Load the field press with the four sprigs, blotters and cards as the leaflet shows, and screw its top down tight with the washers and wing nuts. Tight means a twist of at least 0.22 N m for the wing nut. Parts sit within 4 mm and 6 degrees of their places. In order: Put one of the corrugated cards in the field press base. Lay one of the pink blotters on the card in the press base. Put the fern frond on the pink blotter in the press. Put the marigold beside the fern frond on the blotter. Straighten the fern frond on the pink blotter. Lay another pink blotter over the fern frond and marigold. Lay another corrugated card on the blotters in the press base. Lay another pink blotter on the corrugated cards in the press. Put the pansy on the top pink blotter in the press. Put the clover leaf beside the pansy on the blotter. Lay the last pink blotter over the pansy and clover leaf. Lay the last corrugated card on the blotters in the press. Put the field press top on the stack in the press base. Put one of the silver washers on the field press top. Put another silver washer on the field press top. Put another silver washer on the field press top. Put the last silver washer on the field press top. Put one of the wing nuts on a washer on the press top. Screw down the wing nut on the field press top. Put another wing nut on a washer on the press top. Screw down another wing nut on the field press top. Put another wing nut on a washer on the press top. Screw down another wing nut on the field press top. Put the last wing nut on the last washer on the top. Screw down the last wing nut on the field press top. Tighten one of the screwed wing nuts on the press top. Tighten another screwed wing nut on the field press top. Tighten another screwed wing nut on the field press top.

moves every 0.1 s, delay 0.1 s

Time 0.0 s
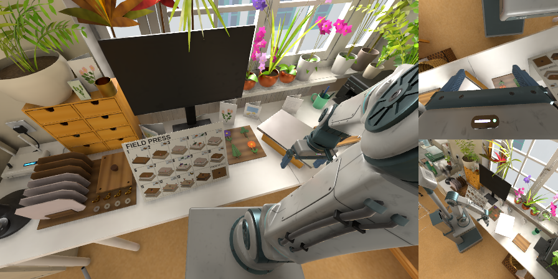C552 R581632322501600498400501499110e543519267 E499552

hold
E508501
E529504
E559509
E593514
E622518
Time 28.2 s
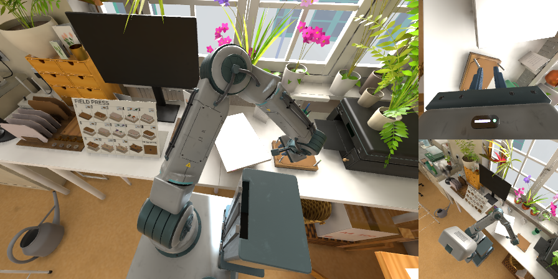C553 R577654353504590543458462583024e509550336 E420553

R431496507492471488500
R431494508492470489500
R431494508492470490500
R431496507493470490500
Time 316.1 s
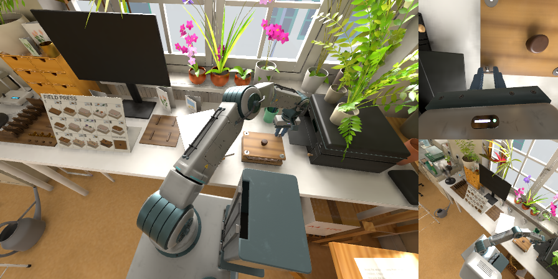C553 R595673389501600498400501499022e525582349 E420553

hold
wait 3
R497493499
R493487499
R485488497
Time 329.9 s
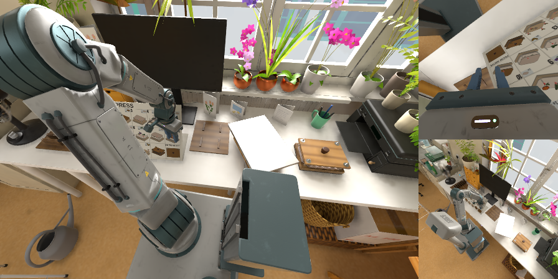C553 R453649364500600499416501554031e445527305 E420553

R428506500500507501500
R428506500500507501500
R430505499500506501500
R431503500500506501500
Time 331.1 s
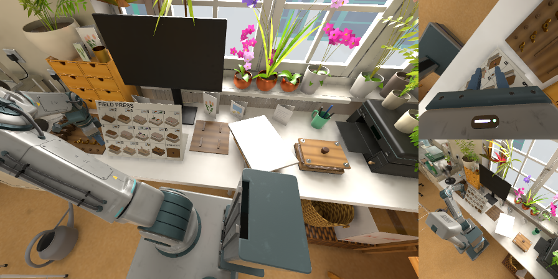C553 R367656367499600498434501575031e403553298 E420553

R452531538
R461538541501502501500
R469541539
R481538526
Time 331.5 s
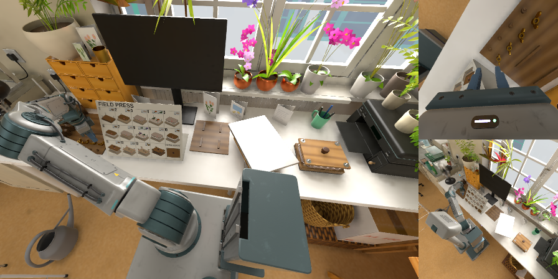C553 R348670381500600498437501577031e393576311 E420553

R491531512
R498518503
hold
hold
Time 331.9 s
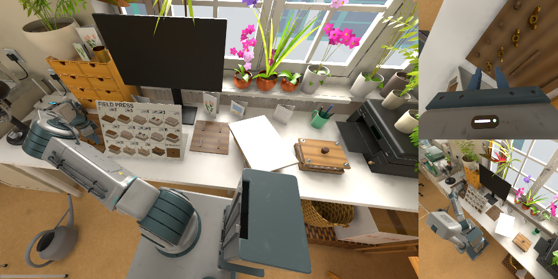C553 R344681386499600499437500577031e391590319 E420553

hold
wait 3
R501500501
hold
hold
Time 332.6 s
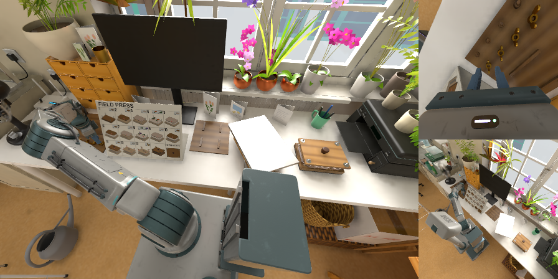C553 R344681386499600499437500577031e391590319 E420553

R500499500
hold
hold
R500506500500501500500
R499513500
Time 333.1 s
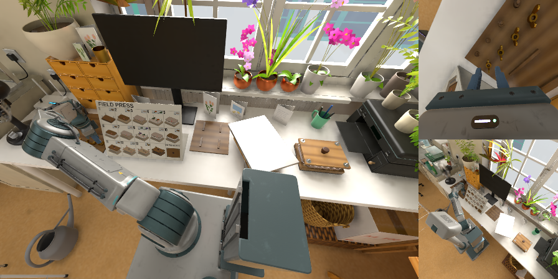C553 R344680386499600499437500577031e391590319 E420553

R499517500e497513501
R500516500e497512501
R500515499e498510501
R500513500e499508501
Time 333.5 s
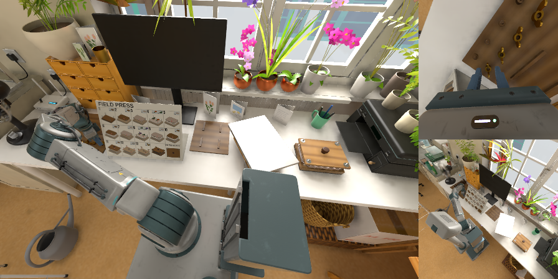C553 R344686386499600499437500578031e391594319 E420553

R500508500
hold
hold
R500500500500500500470
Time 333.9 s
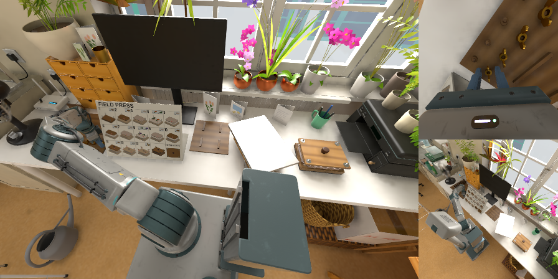C553 R344690386499600499437500578031e390597320 E420553

R500500500
hold
hold
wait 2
R501486499
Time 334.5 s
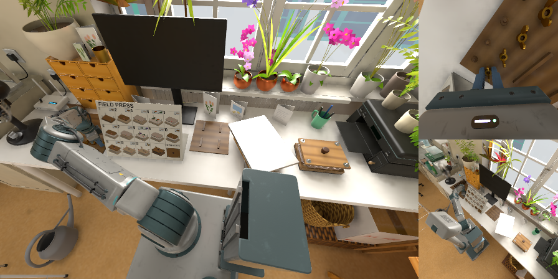C553 R344690386499600499437500578015e390597320 E420553

R503471497500498500500
R512456485500492500500
R522452472500486500500
R532455462500481499500
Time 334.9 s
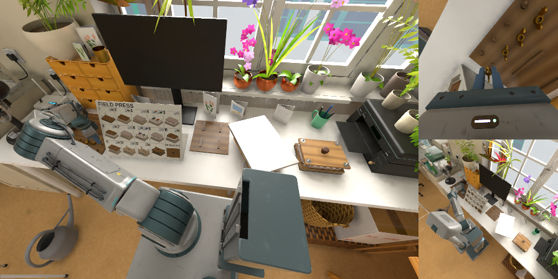C553 R347678382498600499432500573015e391587316 E420553

R541464460499479499500
R552475467499482499500
R563483477499488499500
R569490486500492499500e528462492
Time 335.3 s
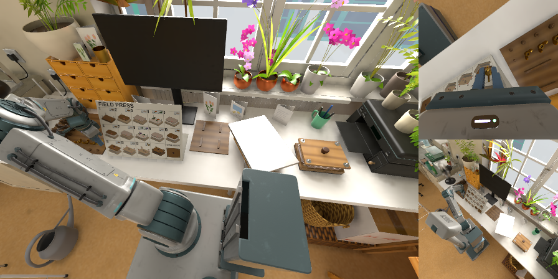C553 R369663367499600498415500552015e402556302 E420553

R570495493500495499500
R571497494500497499500
R572496495499497499500
R572495495499497499500
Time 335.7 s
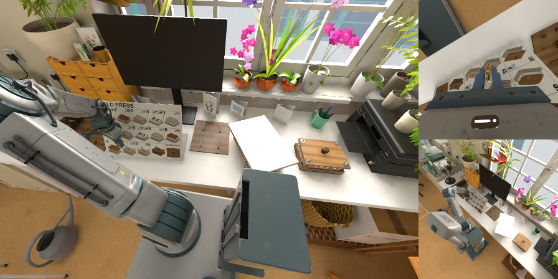C553 R394662364499600499412500547015e411546302 E420553

R572496496500497499500
R572497495500497500500
R571497494500497500500
R570496494500497499500
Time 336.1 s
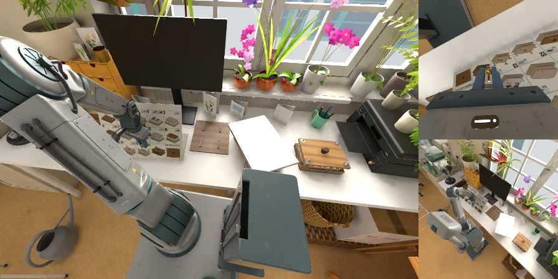C553 R424660362499600498410500543015e426536306 E420553

R569495495500497499500
R569495495
R569496494500498500500
R569497494500497499500
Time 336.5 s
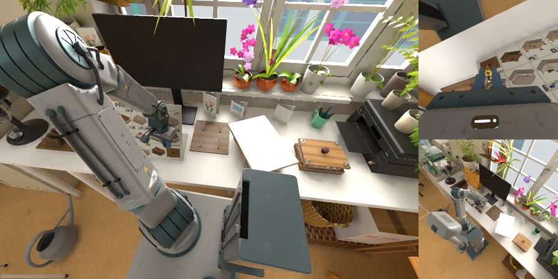C553 R453658360499600498408500540015e441530309 E420553

R569497495500496499500
R570497495
R570496495500497500500
R571496493500497500500e528502512
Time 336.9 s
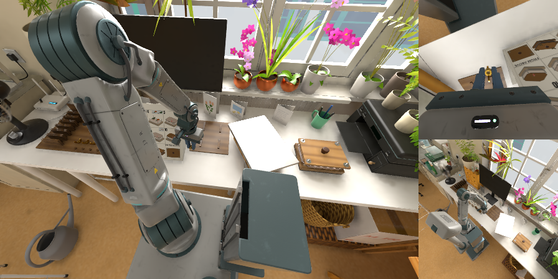C553 R482657358499600498407500536015e456528313 E420553

R572496493500497499500e528504514
R571495494500497499500
R571494494499497499500
R569495494499497499500
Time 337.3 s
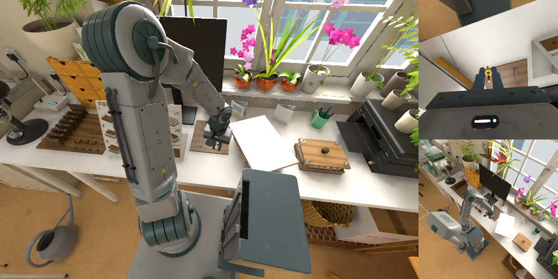C553 R511655355499600498405500531015e469529318 E420553

R568496495500497499500
R569498496501497500500
R571500496500496500500
R571501497500496499500
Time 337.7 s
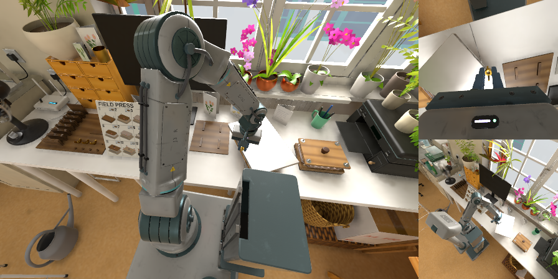C553 R540654353499600498404500527015e483533325 E420553

R570501498500496499500
R571501497500496500500
R572502497500496500500
R572504497501496499500
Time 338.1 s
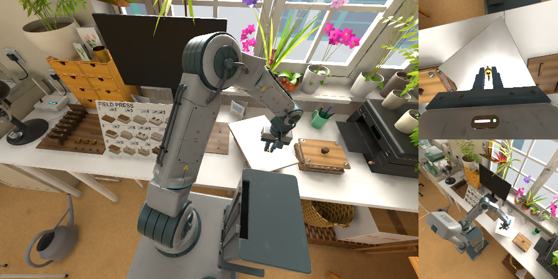C553 R570654352499600497402500521015e501542331 E420553

R571504499501496499500
R568505500501496499500e546538504
R564505500500496499500
R550504500500496499500
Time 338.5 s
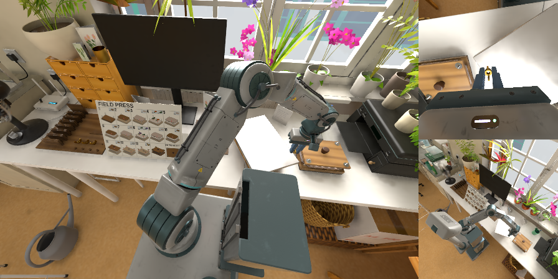C553 R599656351500600498401500515015e521556334 E420553

R534501499
R516500500501499500500
R505500501
hold
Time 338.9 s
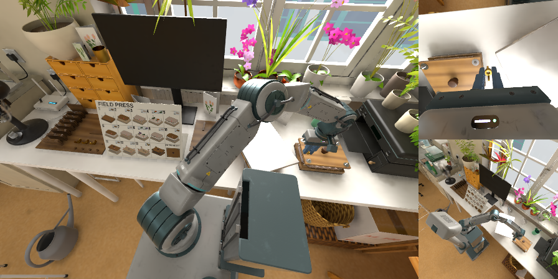C553 R611657351500600498401500512015e532566332 E420553

hold
hold
hold
B496500500
B485500500
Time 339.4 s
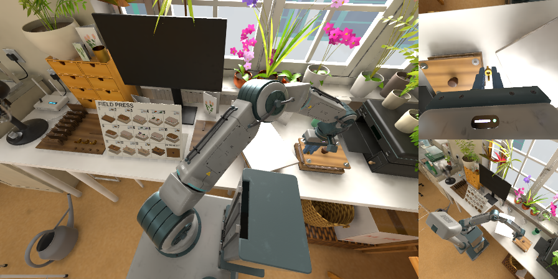C553 R611657351500600498401500512015e533567332 E420553

R501500499 B475500500
B473500499
B483500499
hold
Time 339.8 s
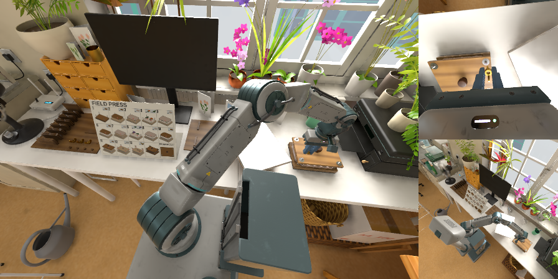C553 R611657351500600498401500512015e531566333 E420553

hold
hold
hold
hold
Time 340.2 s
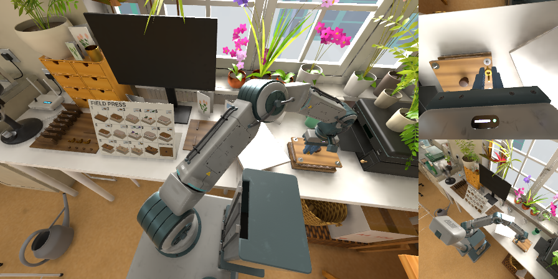C553 R611657351500600498401500512015e533566332 E420553

hold
R501509501
R503518502
R502522502500501500500
R501521501
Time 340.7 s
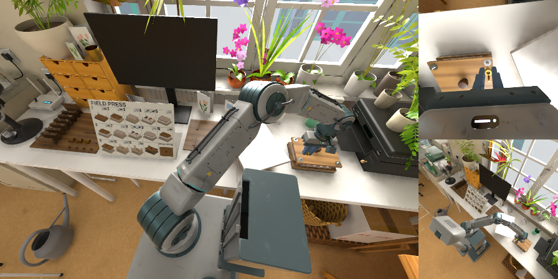C553 R612660351500600498401500512015e534569333 E420553

R500518500
R500515500
R500508500
hold
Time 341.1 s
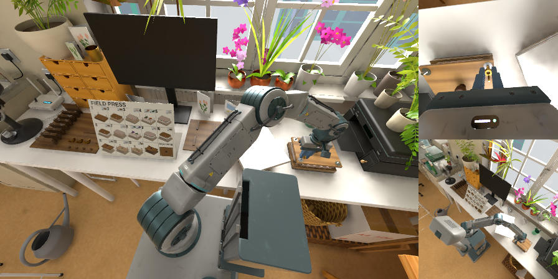C553 R612668351500600498401500513015e535573334 E420553

R500500500
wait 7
R500500499
hold
hold
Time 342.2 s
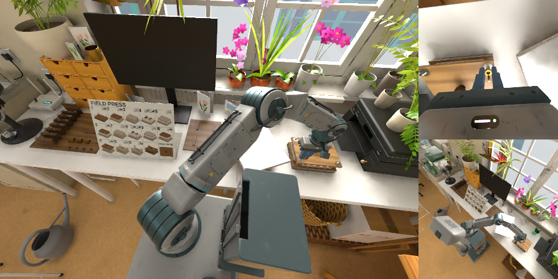C553 R612669351500600498401500513015e536573334 E420553

hold
R500500499
R500501498
R500504498
R500507499
R500509500
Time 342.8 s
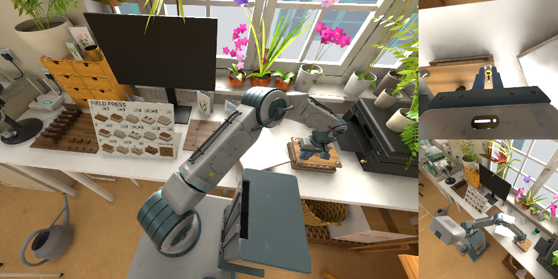C553 R612669351500600498401500513015e536573334 E420553

R500508500
R500508501
R500508501
hold
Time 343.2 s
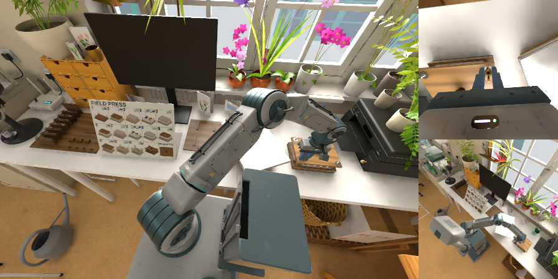C553 R613671351500600498401500513015e537574334 E420553

hold
hold
hold
hold
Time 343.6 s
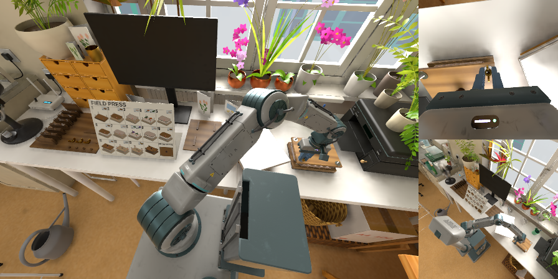C553 R613671351500600498401500513015e537574334 E420553

R500502501
R500499500
R500498502
R500499503
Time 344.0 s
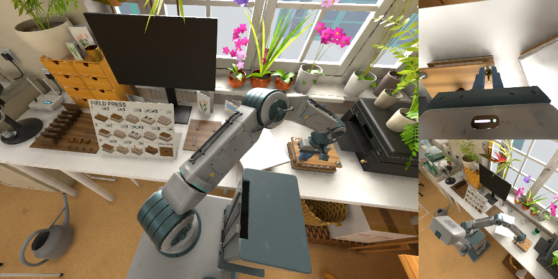C553 R612671351500600498401500513015e536574334 E420553

R499503503
R500507501
R500506501
hold
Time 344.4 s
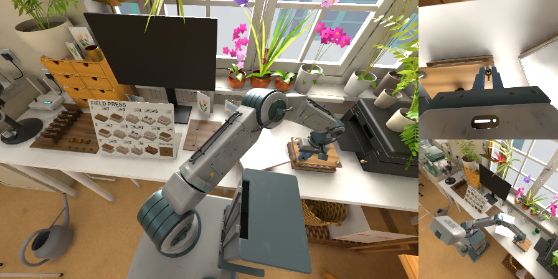C553 R612672352500600498401500513015e537575334 E420553

hold
R500502501500500500527
hold
hold
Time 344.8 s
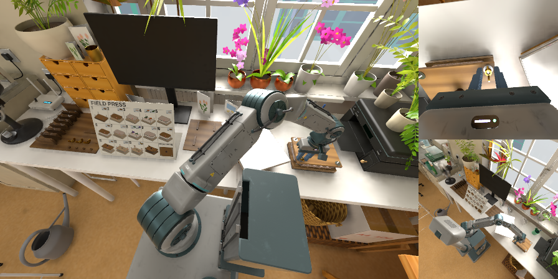C553 R612673352500600498401500513040e537575334 E420553

hold
R502497500
R505493501
R509491508
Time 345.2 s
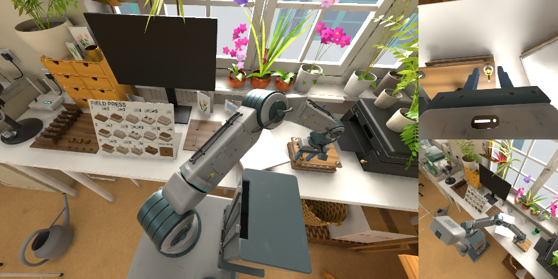C553 R613672352500600498401500513042e537575334 E420553

R512495517
R516499518
R521501508
R521500493
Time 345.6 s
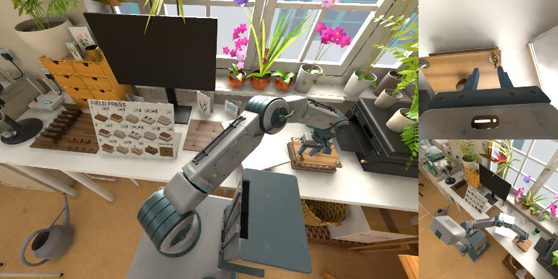C553 R619670357500600498401500512043e542583333 E420553

R516501480
R506501472
R494501470
R484500477
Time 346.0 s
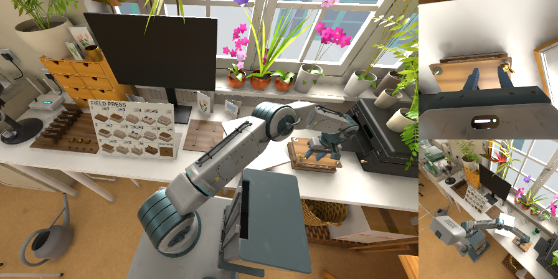C553 R623671350500600498401500513042e544583330 E420553

R475500491
R476499508
R482499521
R494499528e494510514
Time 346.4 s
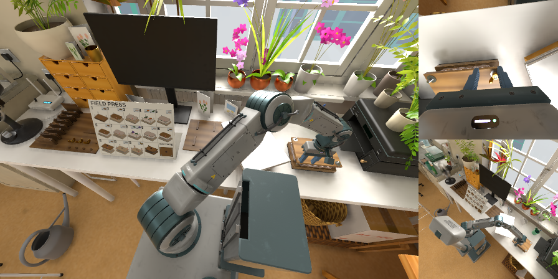C553 R615671348500600498401501513042e539574331 E420553

R506500529
R517500522
R523500507
R521499492
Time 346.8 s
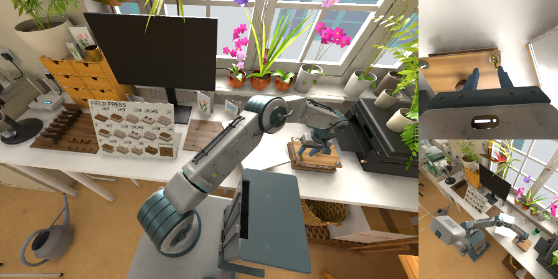C553 R618671357500600498401500513043e539581335 E420553

R515499479
R505499472
R493500470
R484500477
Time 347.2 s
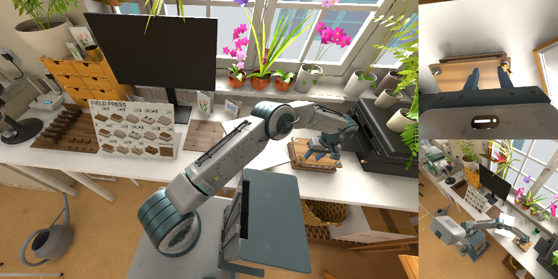C553 R622670350500600498401500513042e543583331 E420553

R477500491
R478500510
R483499523
R494498530
